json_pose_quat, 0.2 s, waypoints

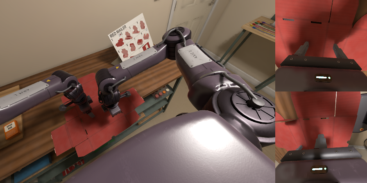R 419 -67 937, 22 7 -97, -98 -1 -22, 0. L 520 44 889, 0 0 -100, 100 2 0, 86. Base. Head -34 56. Camera 117 -41 1519, 46 -31 -83, -56 -83 0
{"right": {"position": [0.419, -0.067, 0.937], "rotation": [0.100, -0.709, 0.696, -0.055], "gripper": 0.000}, "left": {"position": [0.520, 0.044, 0.889], "rotation": [0.001, 0.701, 0.713, 0.000], "gripper": 0.086}, "base": [0.000, 0.000, 0.000], "head": [-0.592, 0.973]}

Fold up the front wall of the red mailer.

{"right": {"position": [0.363, -0.058, 0.935], "rotation": [0.136, -0.708, 0.689, -0.072]}, "left": {"position": [0.520, 0.045, 0.876], "rotation": [0.002, 0.701, 0.713, 0.002]}}
